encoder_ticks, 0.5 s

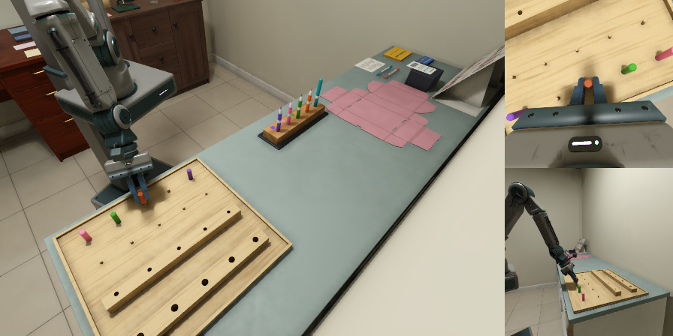R joints 49 35 14 126 28 -15 -32, 469 -313 52, 42 -32 -85, -61 -79 0, 14. Torso joints 517. Camera 942 -566 657, -30 61 -73, 89 46 2
2611,2449,2210,3486,2370,1880,1686,14,517

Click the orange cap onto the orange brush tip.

2534,2378,2158,3498,2422,1937,1675,0,517
